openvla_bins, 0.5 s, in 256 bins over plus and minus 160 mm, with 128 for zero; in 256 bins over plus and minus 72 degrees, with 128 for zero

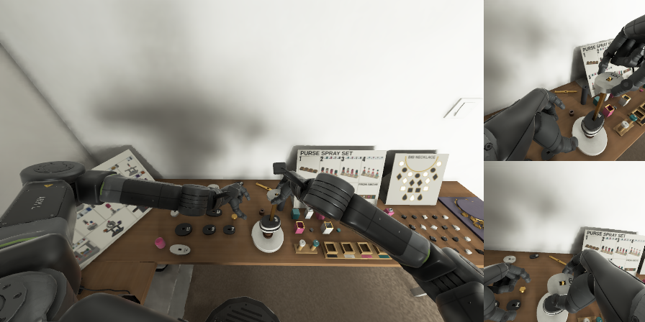R 114 105 522, -40 56 72, 38 -61 69, 29, tips 16 15 125, 15 73 125, 7 45 63, -10 43 56, -22 41 51. L 14 161 574, 53 70 48, -19 65 -73, 41, tips 15 -8 124, 15 -85 126, 6 -43 75, -10 -40 66, -22 -39 59. Base. Head 15 42. Camera 1494, 0 -75 -66

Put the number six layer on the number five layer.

129 159 155 128 128 128 37 128 128 128 128 128 128 128 128 128 128 128 128 128 128 128 128 128 128 128 128 128 108 128 128 128 128 128 128 128 128 128 128 128 128 128 128 128 128 128 128 128 128
